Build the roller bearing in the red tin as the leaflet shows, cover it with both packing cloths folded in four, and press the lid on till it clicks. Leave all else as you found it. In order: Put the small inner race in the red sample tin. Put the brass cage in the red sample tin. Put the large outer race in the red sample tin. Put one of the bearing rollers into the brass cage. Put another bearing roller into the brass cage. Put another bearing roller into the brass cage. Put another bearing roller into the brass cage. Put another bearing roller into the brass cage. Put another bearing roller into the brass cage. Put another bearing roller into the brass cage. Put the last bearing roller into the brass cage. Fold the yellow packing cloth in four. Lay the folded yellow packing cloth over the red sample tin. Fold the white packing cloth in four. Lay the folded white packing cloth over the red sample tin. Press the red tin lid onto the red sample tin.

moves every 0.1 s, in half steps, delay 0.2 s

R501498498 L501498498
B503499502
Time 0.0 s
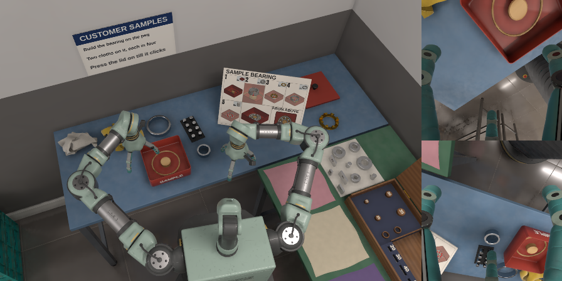C558 R528844438500600500402500483142t500418647i571541647m429541647e598787428 L424841445500600500598500518142t500582647i571459647m429459647e392789383

B510495506
B520491511
B531487516
L506500507 B540483521
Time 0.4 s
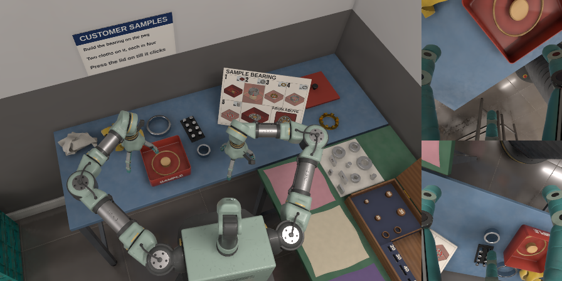C558 R527844441500600500402500481142t500418647i571541647m429541647e597787434 L423840447500600500598500519142t500582647i571459647m429459647e392789385

B546480525
B550479527
B552479528
B550479527
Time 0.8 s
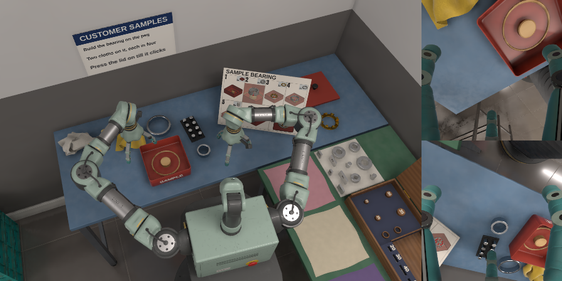C558 R524845462500600499403500475142t500418647i571541647m429541647e594787458 L419841461500600499597500526142t500582647i571459647m429459647e393789396

B546480526
R502496494 B541483522
B533486518
B523490512
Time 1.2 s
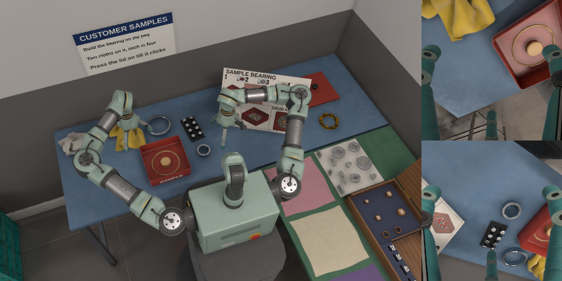C558 R518845482500600500405500468142t500418647i571541647m429541647e589787483 L414841474500600499595500533142t500582647i571459647m429459647e392789406

B512494507
hold
hold
hold
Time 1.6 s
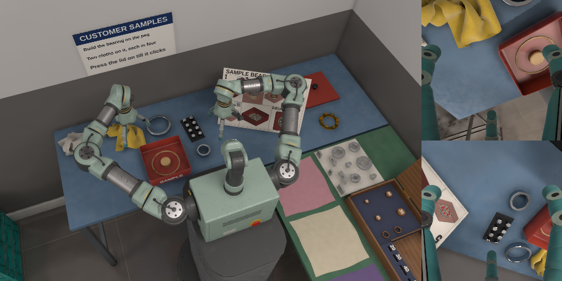C558 R517845489500600499406500465142t500418647i571541647m429541647e587787491 L412841478500600499594500535142t500582647i571459647m429459647e391789410

hold
hold
hold
hold
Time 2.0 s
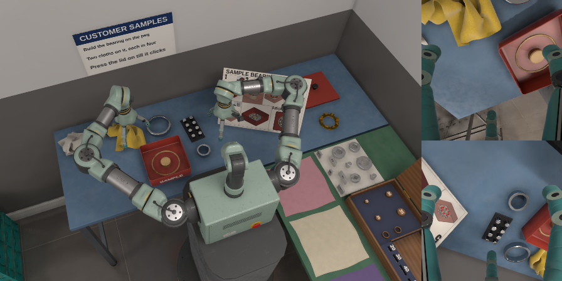C558 R516844488500600500406500465142t500418647i571541647m429541647e587787491 L412841477500600500594500535142t500582647i571459647m429459647e392789410

hold
hold
hold
hold
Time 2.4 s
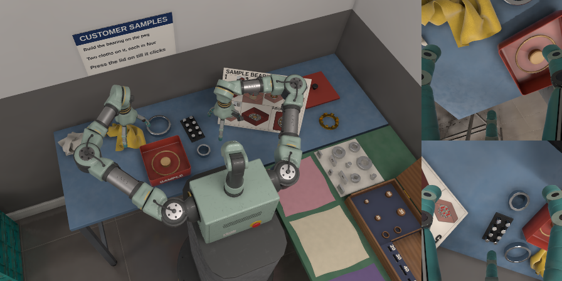C558 R516844489500600500406500465142t500418647i571541647m429541647e587787491 L412841477500600500594500535142t500582647i571459647m429459647e392789410

R503498499
R510498497 L505498498
R521498495 L510498497t500499500i499501500m501501500
R539498493 L518500498t500495502i494504503m506504503
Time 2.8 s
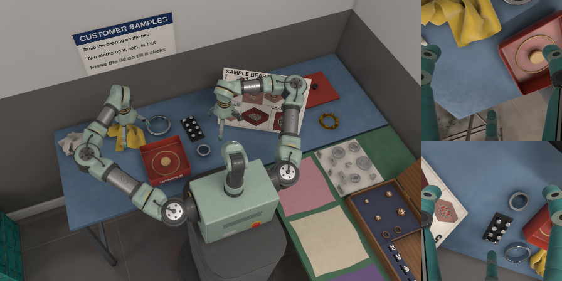C558 R516844489500600500406500465142t500418647i571541647m429541647e587787491 L412841477500600500594500535142t500582647i571459647m429459647e392789410

R557498491t500501500i499499500m501499500 L526502499t500498500i498501500m502501500
R577498488i499500500m501500500 L535506498t500496501i495503502m505503502
R595498486500502500500i499500500m501500500 L541506498t500499499i500500499m500500499
R613498484 L549508499t500497501i496502501m504502501
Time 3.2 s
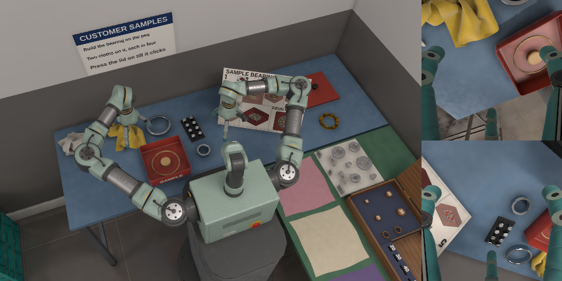C558 R523845488500600500406500465142t500419647i570540647m430540647e592787490 L415841477500600500594500535140t500579647i567461648m433461648e392789411

R623498484 L558510500t500490502i486508503m514508503
R630498482500502500500t500504501i495497502m505497502 L564514500t500499500i500499500m500499500
R632498483t500501500i500499500m500499500 L570514500t500493501i491505502m509505502
R632500483t500504501i496497502m504497502 L575514500t500503498i505497497m495497497
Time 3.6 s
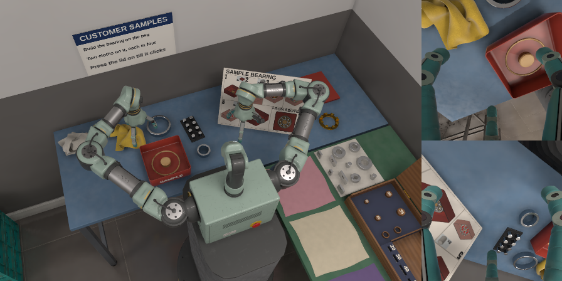C558 R544845485500600500406500466142t500420647i569540647m431540647e614789482 L424844478500600500594500535123t500571649i559466650m441466650e394790414

R630500482t500500499i501500499m499500499 L577514501t500498500i499501500m501501500
R630502484501502498500t500503501i497498501m503498501 L579516499t500487501i485509501m515509501
R629502486t500499499i501501498m499501498 L578516501t500497499i501499498m499499498
R629502490t500503501i497499501m503499501 L577518499i504498497m496498497
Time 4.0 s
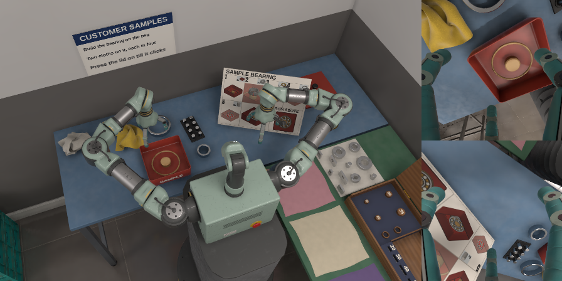C558 R566845483499600500406499467138t500423647i567538648m433538648e635794468 L437846478500600500594500535118t500568649i557467650m443467650e397792420

R631504493498502499500t500499499i501501499m499501499 L577518499t500502499i505497498m495497498
R630506499 L577518499t500487501i487508501m513508501
R631506504t500499499 L577516501t500496499i498501499m502501499
R629506509501502498500 L577516501i500500498m500500498
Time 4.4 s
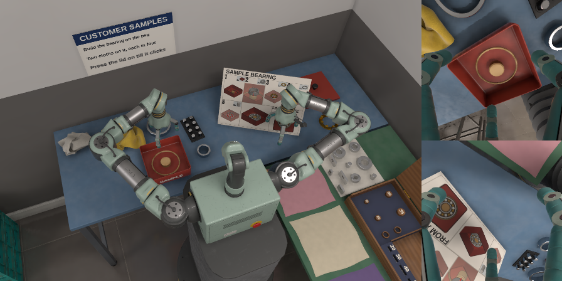C558 R588846482499600500405499468137t500423647i566538647m434538647e650802451 L450850479500600500594500535112t500564648i555468648m445468648e403794427

R629508514t500501500 L577516501t500499499i501499499m499499499
R626510517t500505501i495497501m505497501 L575516498t500501500i500500499m500500499
R627510519501502498500t500502500i498499500m502499500e520536446 L575518498t500496500i493504500m507504500e547524545
R625512525t500504501i496498501m504498501 L573520497t500486500i480512499m520512499
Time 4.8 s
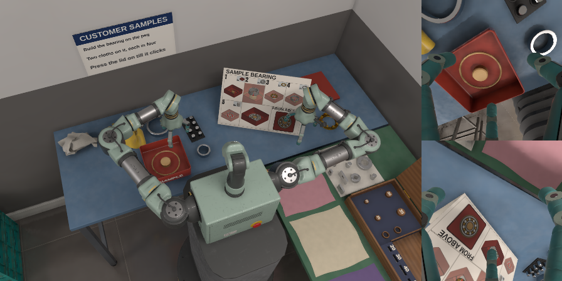C558 R607848484499600500405499469138t500424647i567539647m433539647e656809439 L462852479500600500594500535107t500561647i554469647m446469647e408796432

R625514531501504498500t500499500i501500499m499500499 L573524499t500496500i497502500m503502500
R620520544t500502501i497498501m503498501 L571528499t500494500i494504500m506504500
R613524557t500498499i502501499m498501499 L568532500t500504500i507496500m493496500
R604528571501502496500t500500499i501501499m499501499 L565540498
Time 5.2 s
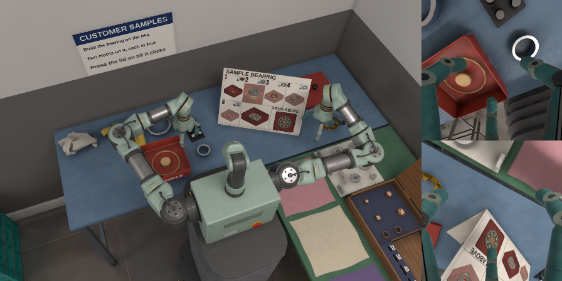C558 R631851490498600500405498470130t500426647i563536647m437536647e659814429 L476857480500600500594500535087t500554647i544475647m456475647e417800441

R594532580i501501499m499501499 L558544498t500502500i504497500m496497500
R579536591 L550548497
R566538599 L542546496i499500500m501500500
R552538600503502499500 L533542497i500500499m500500499
